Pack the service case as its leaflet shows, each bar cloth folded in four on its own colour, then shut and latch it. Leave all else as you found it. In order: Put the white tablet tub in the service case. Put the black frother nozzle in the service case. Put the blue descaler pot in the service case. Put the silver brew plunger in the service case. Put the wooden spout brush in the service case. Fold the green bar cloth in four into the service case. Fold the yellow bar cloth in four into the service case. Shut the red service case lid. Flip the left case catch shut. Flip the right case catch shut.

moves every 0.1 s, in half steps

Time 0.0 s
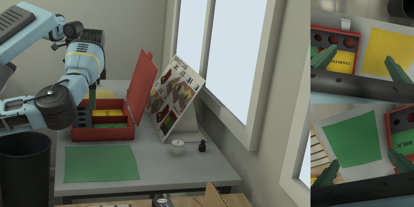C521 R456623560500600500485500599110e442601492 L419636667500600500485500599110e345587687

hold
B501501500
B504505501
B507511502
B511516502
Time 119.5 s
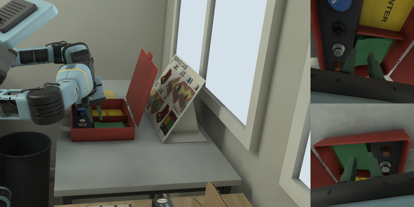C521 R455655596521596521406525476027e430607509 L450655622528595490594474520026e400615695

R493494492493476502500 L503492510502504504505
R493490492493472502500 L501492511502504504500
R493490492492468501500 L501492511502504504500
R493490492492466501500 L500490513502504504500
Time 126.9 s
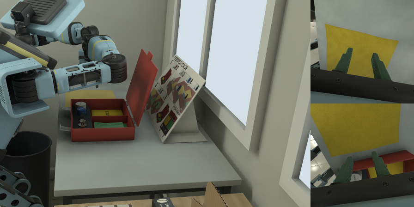C521 R436653684500600499598500518043e469607615 L426652733500600500598500519044e355611760

R497552504 L497550504
R497550502 L499552503
R498550501 L499552503
R501550502 L498550501e497516502
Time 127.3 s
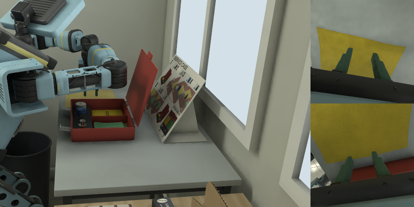C521 R436664684500600499598500518043e470613616 L426664734500600500598500519044e354617761

R502546499 L500546500
R502538499 L500538500
R500526500 L500528500
R500516500 L500518500
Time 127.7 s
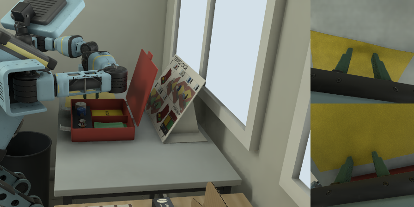C521 R436672684500600499598500518043e470618616 L426672734500600500598500519044e354620761

R498508501 L500510500
hold
R500500500
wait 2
R500502500 L500502500
R500506500 L500506500
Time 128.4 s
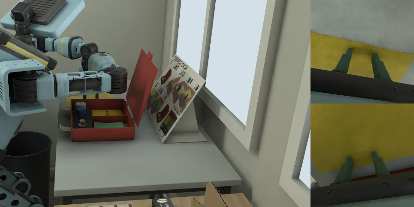C521 R436673684500600499598500518043e470619616 L426674734500600500598500519044e354621761

R500506500 L500508500
R500506500 L500506500
R500506500 L500506500
R500506500500498500500 L500508500
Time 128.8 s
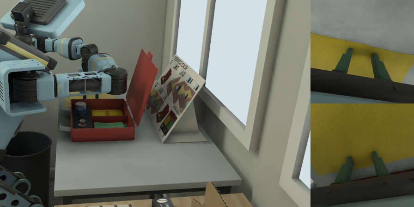C521 R436675684500600499598500518043e470619616 L426675734500600500598500519044e354621761

R500508500 L500508500
R500508500500500500500
hold
R500508500500500500495 L500508500500498500494
R500506500
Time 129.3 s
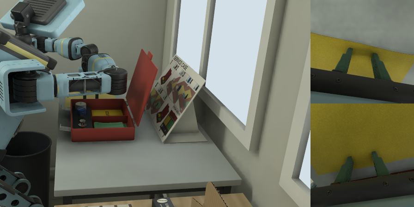C521 R436675684500600500598500519039e470620615 L426675734500600500598500520043e354621761

hold
hold
R502506499500500500496 L500506500498502501496
hold
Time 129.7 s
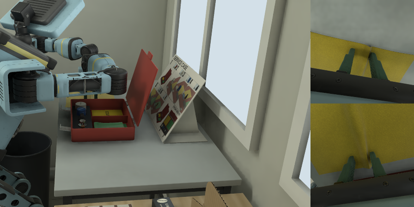C521 R436675684500600500598500519034e470620615 L426675734500600500598500519035e354621761

R502508499499500498495 L501508502500500500495
hold
R502506499498500501496 L498508501500500500496
hold
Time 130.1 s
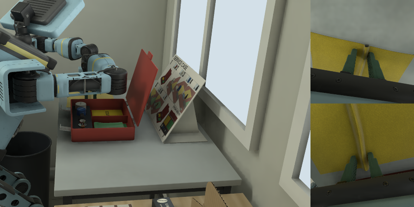C521 R436675684500600500598500519026e470620615 L426675734501600500598499519026e354621761

R503506501500500500495 L500506500500500500495
hold
R500508500499500498496 L500508500500500500496
hold
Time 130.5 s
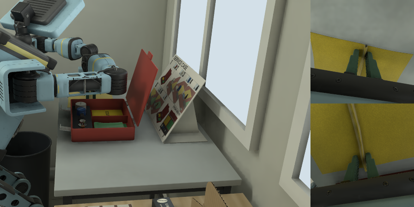C521 R436675684500600500598500519017e470620616 L426675734501600500598499519017e354621761

R502506499500500500495 L498508501498500501495
hold
R503506501500500500497 L501508502500500500497
hold
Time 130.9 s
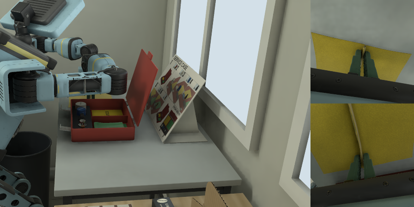C521 R436675684500600500598500519008e470620615 L426675734501600500598499519008e354622761

R500508500500500500497 L500506500501500502497
hold
R500506500498500501497 L498508501500500500497
hold
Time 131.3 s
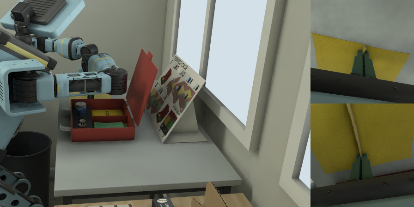C521 R436675684500600500598500519002e470620615 L426675734501600500598499519002e354621761

hold
hold
R500508500
hold
R500506500
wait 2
R502500499 L498502501
R503492501 L500494500
R504482503 L503482501498500501500
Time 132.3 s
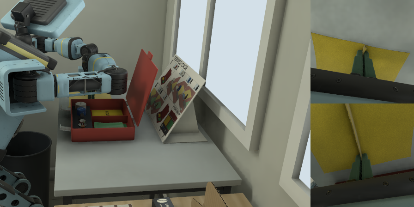C521 R436674684500600499598500519002e470619615 L426674734500600500598500519002e354621761

R502472503 L505472502
R504468503 L505468502
R508468502 L507466501501498502500
R511466503 L510466501
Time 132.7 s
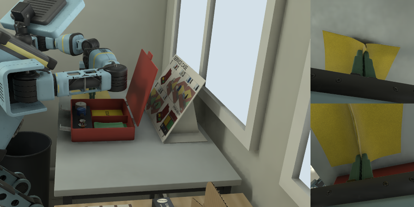C521 R437667685500600499598500519002e470616616 L427667734500600499598500520002e355619761

R514466504 L514466504
R515466503 L516466505
R520468503 L518466504
R523470503 L521468504
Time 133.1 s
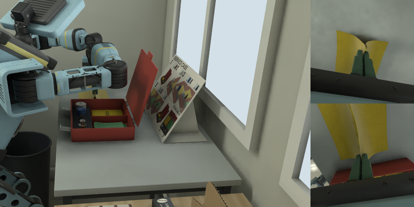C521 R441660686500600499598500519002e470612615 L431660735500600499598501520002e358615759

R523472503 L521470504e516478491
R521472504 L522474506
R521472504 L524474505
R525474504 L525476504
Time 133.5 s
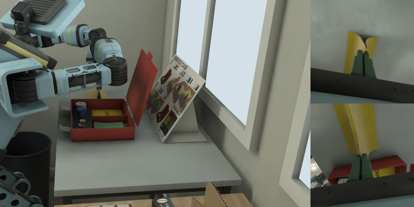C521 R446653687500600499598500519002e470609614 L436653736499600499598501520002e363611757

R529474507 L528476505
R529478507 L529476507
R528480505 L531478506
R531482506501502497500 L532482508
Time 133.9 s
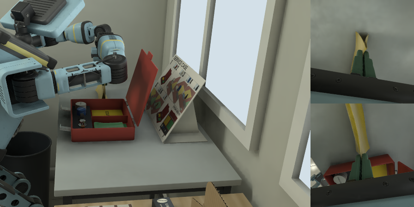C521 R452648688500600499598500519002e470607614 L443648737499600499598501520002e368609754

R531486506 L532486508
R528490505500500500500 L528488505
R525492504 L525492504
R518494504 L520494503
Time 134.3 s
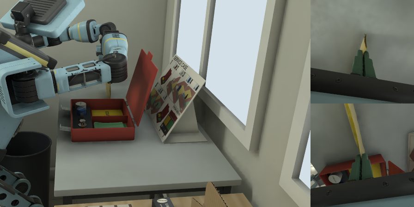C521 R458646689500600500598500518002e470605614 L448646739499600499598501520002e374607750

R513496502 L513496502
R508498502 L505498502
hold
hold
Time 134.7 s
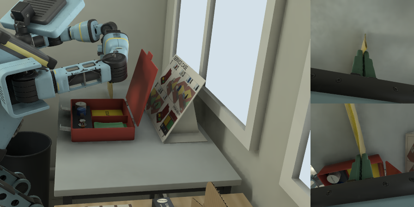C521 R460646689500600500598500518002e469605614 L450646739500600500598500520002e375607749

hold
hold
hold
hold
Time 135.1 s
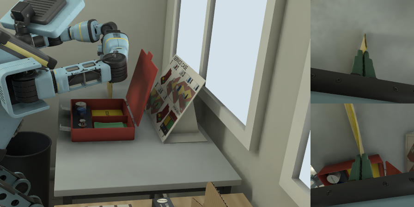C521 R460646689500600500598500518002e470605614 L450646739500600500598500520002e375607749

hold
hold
hold
hold
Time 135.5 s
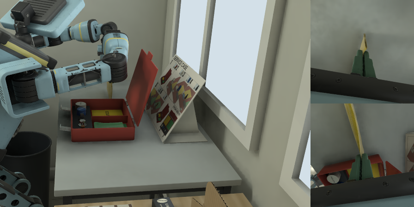C521 R460646689500600500598500518002e469605614 L450646739500600500598500520002e375607749

hold
hold
hold
hold
R497504499 L497504499499500498500
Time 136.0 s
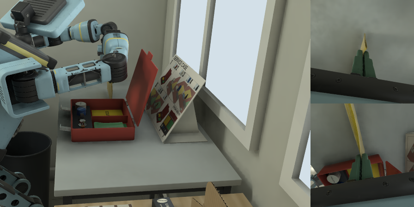C521 R460646689500600500598500518002e470605614 L450646739500600500598500520002e375607749

R493508499501500497500 L495508498500500496500
R487510498501500493500 L488510500501500493500
R485512497502500492500 L484512500502500492500
R482514496502500492500 L482514496501500490500
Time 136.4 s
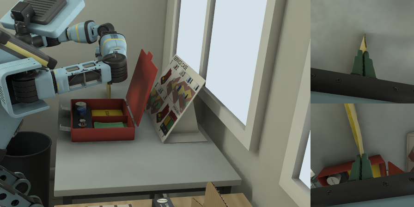C521 R457648689505600501598495518002e470606614 L447648739504600500598496520002e371609752

R481518495501500490500 L481516495501502490500
R479518496502500487500 L481516495501500490500e468508520
R480516497502500487500 L482516496500500488500e463504520
R480514497503500489500 L480516497502500487500e465510519
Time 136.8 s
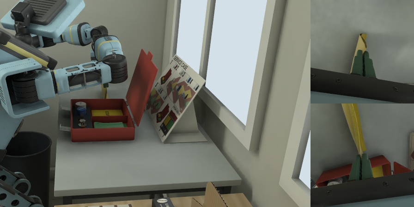C521 R453652688512599502598488518002e470606614 L444651737511599501597489520002e364611757

R479514496503500489500 L480516497502500487500e462510519
R479516496502500487500 L479516496502500487500e466514517
R479514496502500487500 L479514496503500489500e463510516
R479514496502500487500 L478516494503500489500e467512514
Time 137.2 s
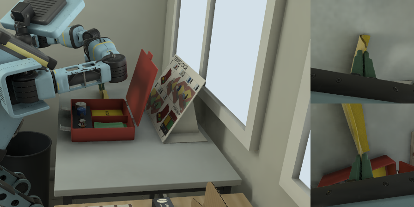C521 R448655687522598504596478518002e469606615 L439655737521598503596478519002e356613760

R480514497502500487500e494494510 L481514495502500487500
R480518497500500488500e494494510 L481518495500500488500
R482516496503500489500 L480516497500500488500
R482518496503500489500 L480520497503500489500
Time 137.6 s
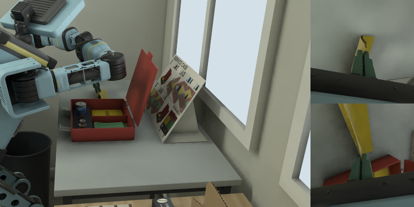C521 R444658686530595506594469517002e468605618 L434658736530595505593470519002e348616763

R481518495501500490500 L480518497503500489500
R481516495500500488500 L479518496501500490500
R482516496502500487500 L479516496501500490500
R480516497503500489500 L481516495503500489500
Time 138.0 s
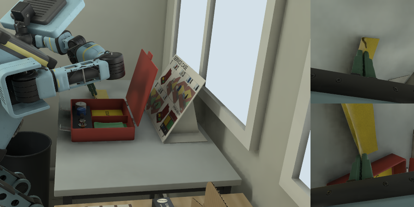C521 R440662686539592507590461517002e466605621 L430662735537593506591462518002e341619765

R479516496501500490500 L481518495503500489500
R479516496501500490500 L479516496503500489500
R480516497503500489500 L479514496500500488500
R481518495503500489500 L480516497500500488500
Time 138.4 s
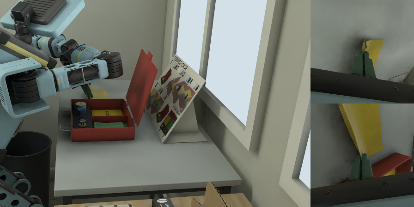C521 R436666685545589508587454516002e464606625 L426666734545589508587454518002e333622766

R481518495501500490500 L482516496503500489500
R479516496501500490500e482486521 L481518495503502489500
R480516497503500489500e473472526 L482518496501500490500
R480516497501500490500e475480525 L480518497502500492500
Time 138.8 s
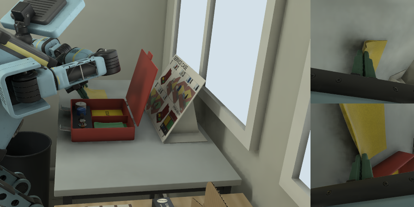C521 R431669684552585510583447515002e460604630 L422669733552585509583447517002e326624766

R479516496501500493500e482500521 L480516497502500492500
R481512495502500495500 L480514497
R481510495 L482510496501500497500
R486506496501500497500 L487506498501500497500
